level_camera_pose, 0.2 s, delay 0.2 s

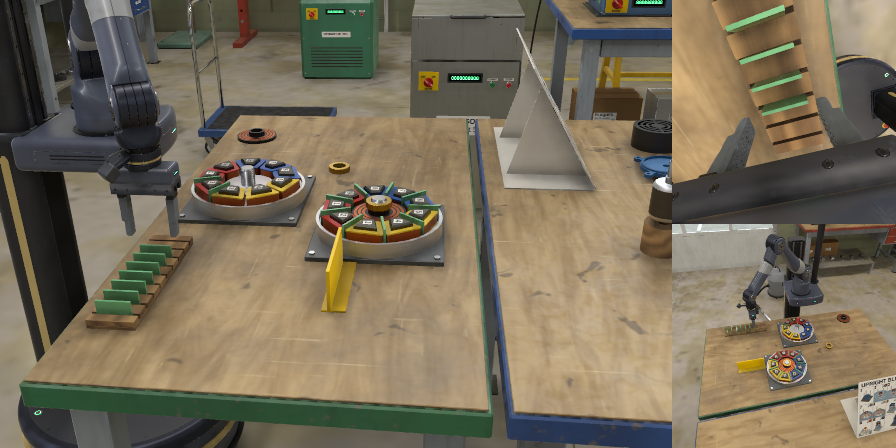R -342 567 1189, 0 100 -1, -99 0 14, 70. Base. Camera 641, -1 43 90, 100 3 0
R415642547500600499401500514070 B500500500

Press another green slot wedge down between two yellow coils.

R415648547
